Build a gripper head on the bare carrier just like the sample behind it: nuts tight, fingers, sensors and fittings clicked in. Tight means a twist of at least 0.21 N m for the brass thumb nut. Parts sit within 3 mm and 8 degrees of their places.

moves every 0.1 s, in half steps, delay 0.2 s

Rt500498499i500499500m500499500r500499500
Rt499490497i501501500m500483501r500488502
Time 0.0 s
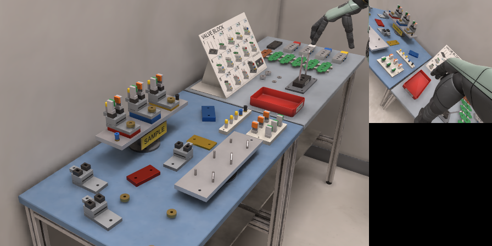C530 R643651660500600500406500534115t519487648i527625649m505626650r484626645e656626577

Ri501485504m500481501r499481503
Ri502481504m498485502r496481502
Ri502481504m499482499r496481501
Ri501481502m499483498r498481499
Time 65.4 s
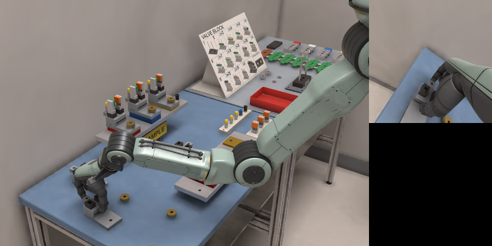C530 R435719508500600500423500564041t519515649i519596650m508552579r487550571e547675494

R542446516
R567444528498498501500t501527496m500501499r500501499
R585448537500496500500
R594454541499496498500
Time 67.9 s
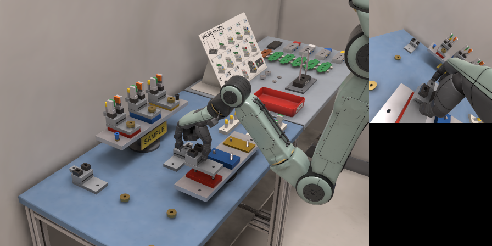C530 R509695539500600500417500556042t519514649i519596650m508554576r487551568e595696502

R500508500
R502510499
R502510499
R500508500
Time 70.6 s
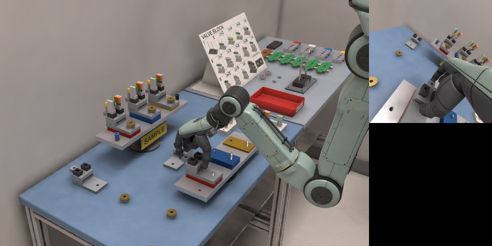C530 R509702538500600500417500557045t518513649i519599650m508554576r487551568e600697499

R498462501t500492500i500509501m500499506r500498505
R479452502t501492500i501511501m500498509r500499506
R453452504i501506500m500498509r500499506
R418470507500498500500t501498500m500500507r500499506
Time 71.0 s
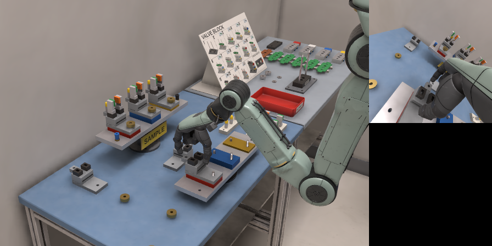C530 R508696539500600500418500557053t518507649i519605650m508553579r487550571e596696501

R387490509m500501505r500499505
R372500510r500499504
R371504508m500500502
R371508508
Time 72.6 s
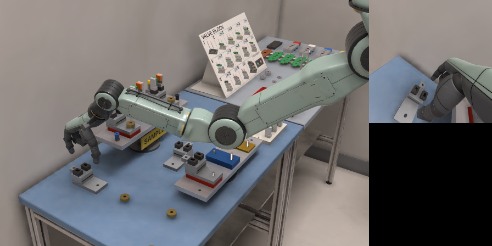C530 R421703545501600500416501554058t519503649i520609650m508552589r487549580e532658513

R491522500
hold
R500502500
R500502500
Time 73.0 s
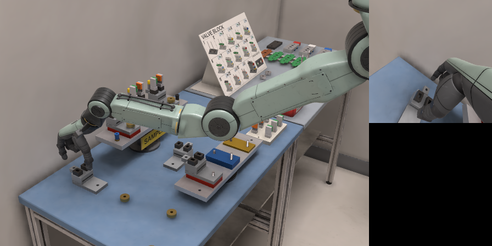C530 R416709546500600500416500554058t519503649i520609650m508552589r487549580e528652514

hold
R501508502
R505518504
R507530505500502500500
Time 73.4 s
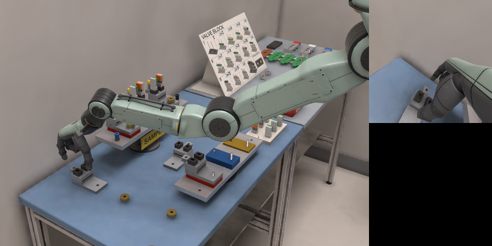C530 R416709546500600500416500554058t519503649i520609650m508552589r487549580e528652514

R506538503
R504538503
R501532502
R500518500
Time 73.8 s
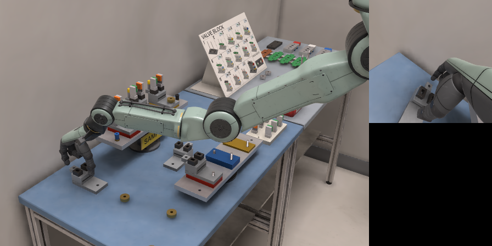C530 R417716546500600500416500554058t519503649i520609650m508552589r487549580e529653514

hold
hold
R500500500i500499500
Rt500503500i500495500
Rt500507500i500492500
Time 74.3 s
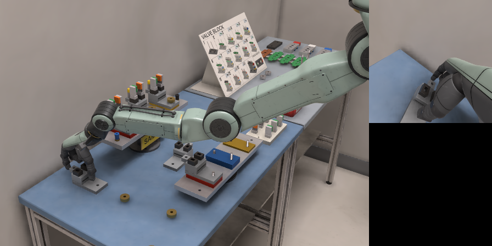C530 R417719546500600500416500554058t519503649i520609650m508552589r487549580e529653514

Rt500510500i500490500
Rt500511500i500489500
Rt500510500i500495500
Rt500498500i500499500
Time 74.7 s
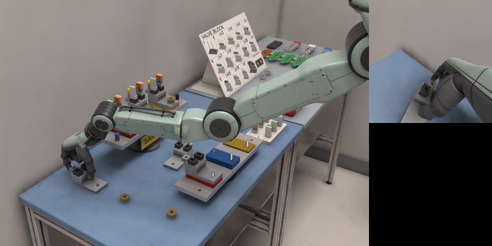C530 R417719547500600500416500554048t519509649i520601650m508552589r487549580e529653514

Rt501508499i501490499m500500498r500500498
Rt501518498i502480498m500499496r500500496
Rt502525497i503474496
Rt501524497m500500496r500500496
Rt502527496i503473495m500500496r500500497
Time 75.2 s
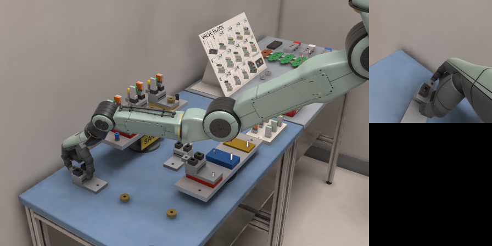C530 R417719547500600500416500554041t520514649i520596650m508552587r487549577e529653514

Rm500500496r500500497
Rm500500496r500501497
Rt501527496m500500496r500501497
hold
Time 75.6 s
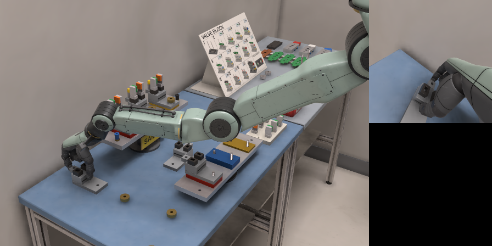C530 R417719547500600500416500554041t520514649i520596650m508552582r487549573e529653514

Rm500501497r500501497
hold
R504490498
R507474496m500501498r500501498
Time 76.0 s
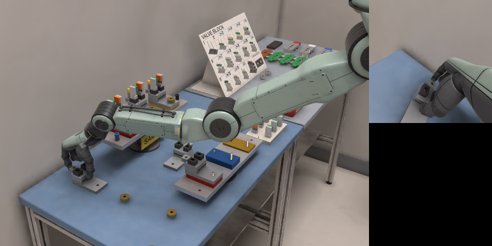C530 R417719547500600500416500555041t519514649i520596650m508552578r487550570e529653514

R517460489
R531454482
R541454479
R548452480
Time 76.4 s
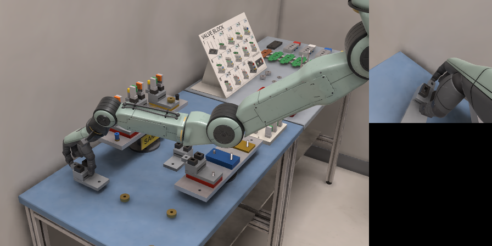C530 R420714545499600500416499554042t519514649i520596650m508554576r487551567e531657513

R556452482
R561452482
R570450486
R580450490
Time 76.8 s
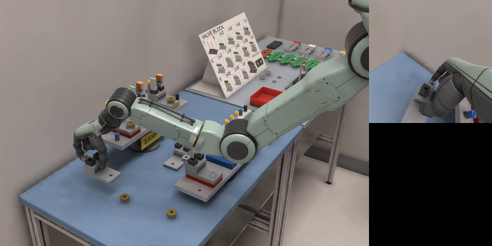C530 R431704541499600500416499555042t519514649i520596650m508554576r487551567e540668510

R589450494500502496500
R599450500
R608452509
R615458517
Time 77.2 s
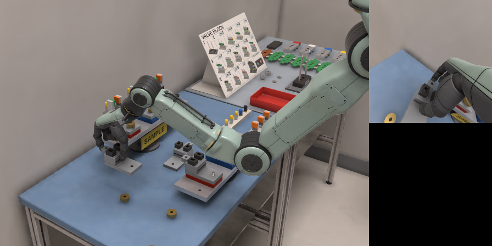C530 R449694539499600501417499555042t519514649i520596650m508554576r487551567e550677509

R618462524
R619470528498502496500
R619476533
R620484539
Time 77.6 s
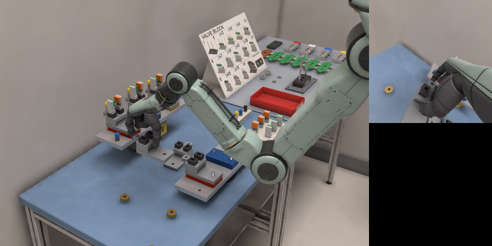C530 R475685542499600501417498555042t519514649i520596650m508554576r487551567e563684509

R618490545
R617498547
R611506548
R598514546
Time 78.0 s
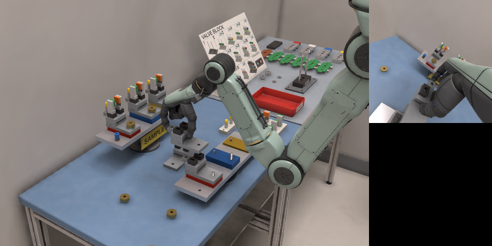C530 R501682551499600501417499556042t519514649i520596650m508554576r487551567e577690512

R582522541
R561530531
R541536522
R520534512
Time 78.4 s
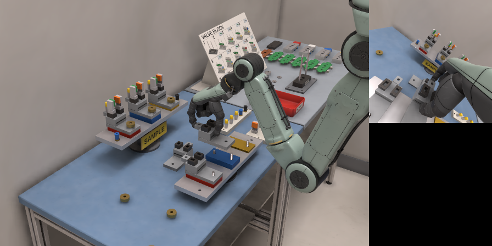C530 R521686560499600500417499556042t519514649i520596650m508554576r487551567e590694512

R506526503
R502512499
hold
R500498500
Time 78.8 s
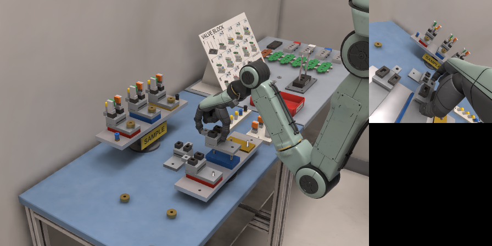C530 R525693562500600500417500556042t519514649i520596650m508554576r487551567e597696508

hold
R500498500499502498500t503527496
R498500501
R498504501500502500500
R500506500
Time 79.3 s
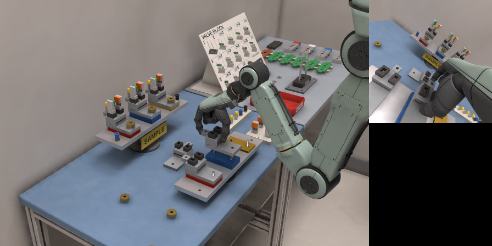C530 R525694562500600500418500557042t519514649i520596650m508554576r487551567e597696507

R502508499
R500508500
R500508500
R500510500
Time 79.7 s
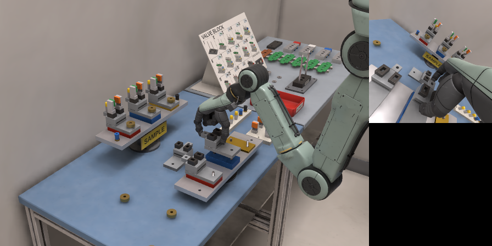C530 R524696562500600500418500557042t520514649i520596650m508554576r487551567e598696506

R500510500
R500508500
R502508499
R502510499
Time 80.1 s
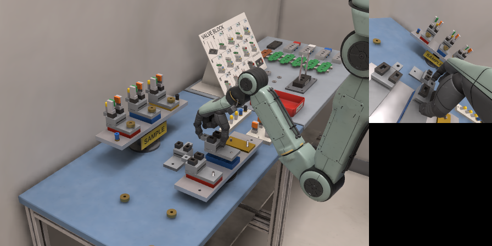C530 R524698563500600500418500557042t520514649i520596650m508554576r487551567e600696505

R500510500
R500508500
R500508500
R500508500
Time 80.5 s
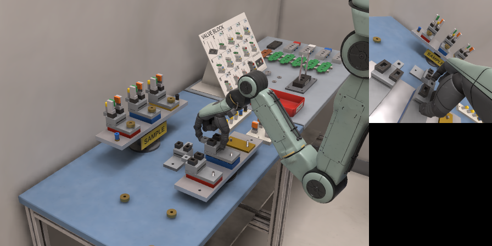C530 R524701563500600500418500557042t520514649i520595650m508554576r487551567e601697504

R499506498
hold
R500506500
R500498500
hold
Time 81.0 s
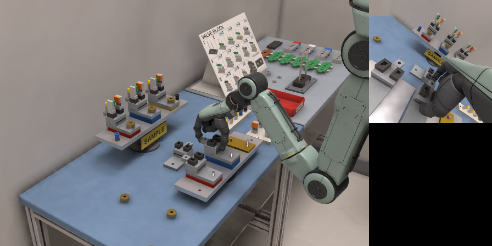C530 R524702563500600500418500557042t519514649i520596650m508554576r487551567e602697503

hold
hold
hold
hold
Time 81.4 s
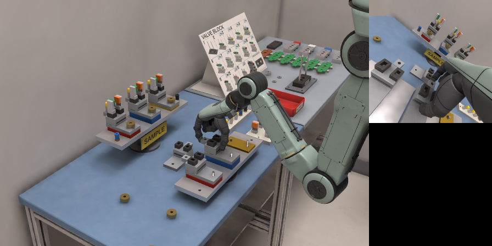C530 R524701563500600500418500557042t519514649i520596650m508554576r487551567e602697503

R500500500t501514499i501486499
Rt500501500i500500501
R500498500t500499500i500501500
R500498500
R500498500t500499500i500500499
R500494500i500501500
R502486499t500496500i500505500m500500501r500500501
R502478499t500492500i500510500m500499506r500498506
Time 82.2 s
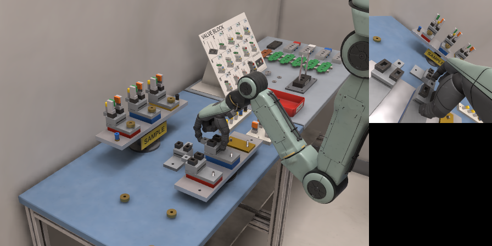C530 R524701563500600500418500557045t519512649i520598650m508554576r487551567e601697503

R500470500t500492500i500509500m500498509
R498468501t500495500m500498509r500499506
R498472501t500499500m500500507r500499506
R500480500m500501505r500499506
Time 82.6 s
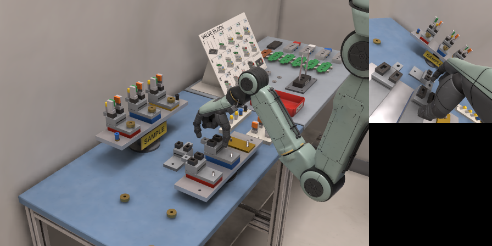C530 R525697562500600500418500557056t519505649i520607650m508552581r487550572e599696506

R500490500
R500496500
Rm500500501r500500501
hold
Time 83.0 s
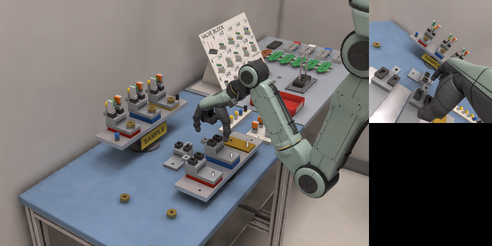C530 R524692563500600500418500557058t519504649i520608650m508552588r487548579e596696508

hold
R500492500e502492499
R500480500e502480499
R500466500e502466499
R500456500e498458501
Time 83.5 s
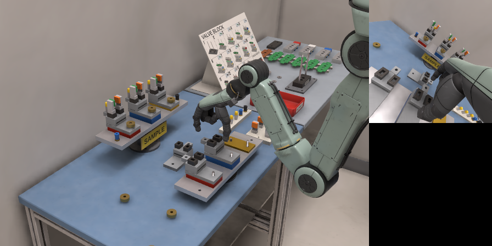C530 R524691563500600500418500557057t519504649i520608650m508552589r487548580e596695508

R500446500e494456505
R500450500e496458505
R500456500e498458501
R500460500e502458499
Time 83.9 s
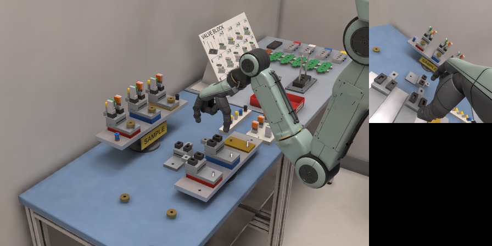C530 R524682563500600500418500557057t519504649i520608650m508552589r487548580e595686509

R500458500e500458500
R500456500e500458500
R500458500e502458499
R500458500e502458499
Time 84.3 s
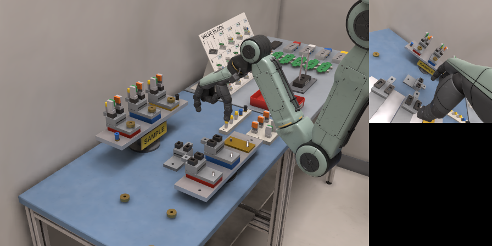C530 R524672563500600500418500557057t519504649i520608650m508552589r487548580e595677509

R500460500e502458499
R500466500e506460495
R500480500e510470493
Re504488495
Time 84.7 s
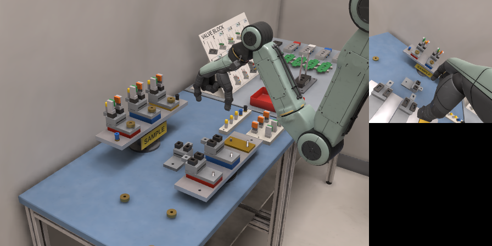C530 R524663563500600500418500557057t519504649i520608650m508552589r487548580e595668509

hold
hold
hold
hold
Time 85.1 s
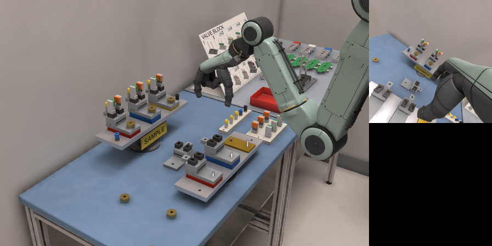C530 R524660563500600500418500557057t519504649i520608650m508552589r487548580e596664508

B497500500
B488500500
B474500500
B464500500
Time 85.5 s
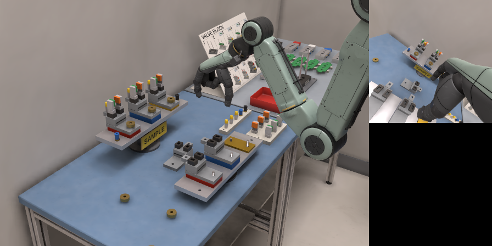C530 R525660563500600500418500557057t519504649i520608650m508552589r487548580e597664508

B462500501
B468500501
R496502500 B481500500
hold
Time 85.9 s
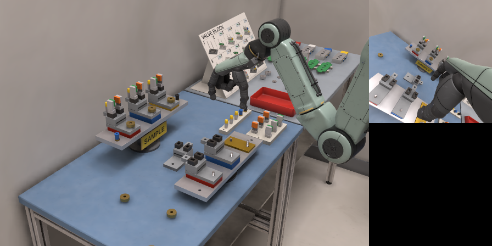C530 R538660558500600500418500557057t519504649i520608650m508552589r487548580e609664504

hold
hold
hold
hold
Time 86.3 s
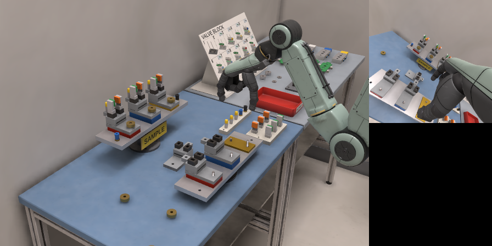C530 R542661556500600500418500557057t519504649i520608650m508552589r487548580e614664502

hold
hold
hold
R484504508500512500500
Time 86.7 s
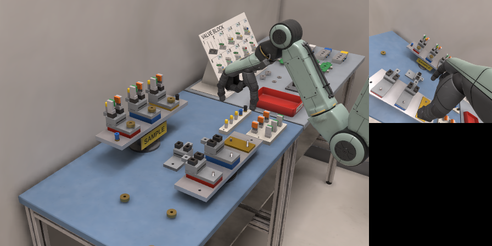C530 R543660556500600500418500557057t519504649i520608650m508552589r487548580e614664502

R469508518500524500500
R452520529500538500500
R437534539500550500500
R430548543503558501500
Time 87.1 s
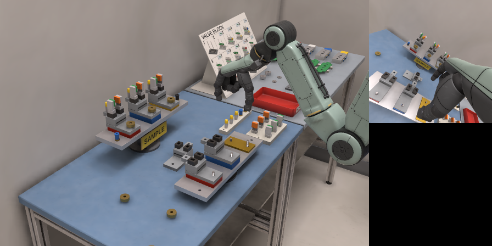C530 R539661558500600500423500564057t519504649i520608650m508552589r487548580e612663503

R432556542503562501500
R438562537503562501500
R443566534503560501500
R451566532503556501500
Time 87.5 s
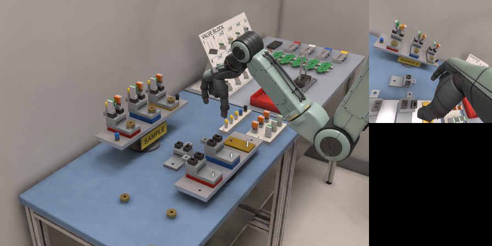C530 R524671567501600499456501590057t519504649i520608650m508552589r487548580e602661505

R456566528503552501500
R461564525503550501500
R466558522503546501500
R470554520501542502500
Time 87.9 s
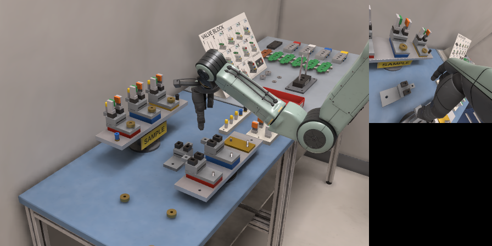C530 R513686574501600499498501600057t519504649i520608650m508552589r487548580e591656508

R473552517501538502500
R476550515501536502500
R479546516500534500500
R482540514500530500500
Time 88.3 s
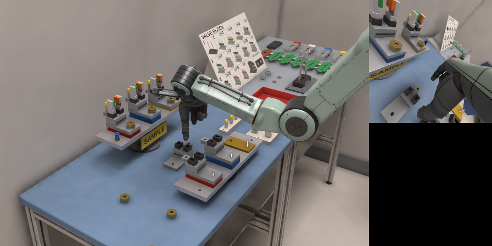C530 R506698579500600500531500595057t519504649i520608650m508552589r487548580e578650512

R485534510503526501500
R489522506501516502500
hold
R501498502500500500500
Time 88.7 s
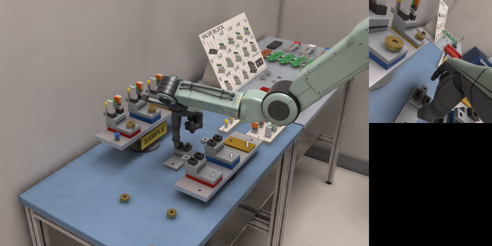C530 R502708581500600500552500585057t519504649i520608650m508552589r487548580e567640517

hold
R500500500
R502508499
R506518499
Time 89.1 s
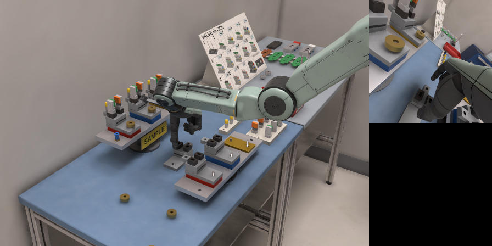C530 R502709582500600500554500584057t519504649i520608650m508552589r487548580e566639518

R509528500
R507538501
R504536500
R502528499
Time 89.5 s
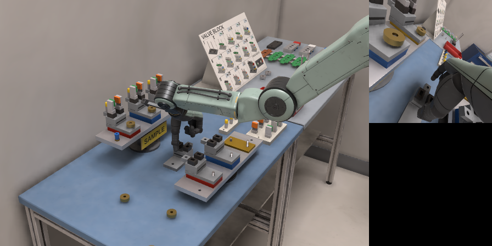C530 R503713582500600500554500584057t519504649i520608650m508552589r487548580e566639518

R500516500
R500506500
hold
hold
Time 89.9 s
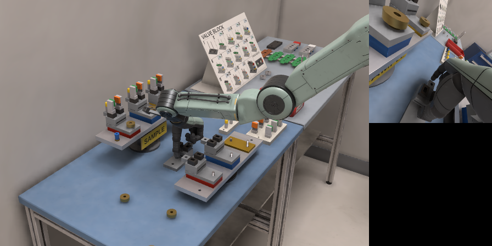C530 R503719582500600500554500584057t519504649i520608650m508552589r487548580e565638518

Rt500502500i500497500
Rt500505500i500493500
Rt500509500i500490500
Rt500511500i500489500
Rt500511500i500494500
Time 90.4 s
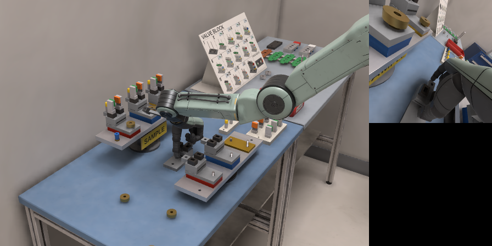C530 R503719582500600500554500584054t519505649i520605650m508552589r487548580e565638518

Rt500498500i500495500
Rt500504500i500493500
Rt501514499i502483499m500500497r500500497
Rt502526497i503476496m500500496r500500496
Rt502526497i503476496
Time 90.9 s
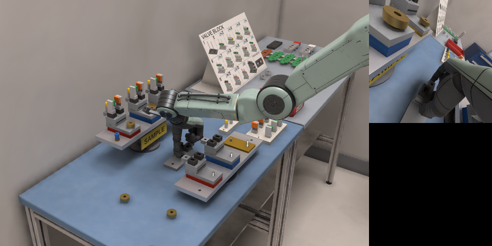C530 R503719582500600500554500584044t519511649i519597650m508552589r487548580e565638518

Rt502529496i503474495m500500496r500500497
Rm500500496r500500497
Rm500500496r500500497
Rm500500496r500501497
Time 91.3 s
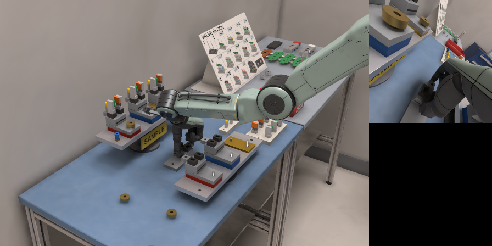C530 R504719582500600500554500584042t520513649i520595650m508552585r487548576e565638518

Rm500500496r500501497
hold
Rm500500497r500501497
R500494500
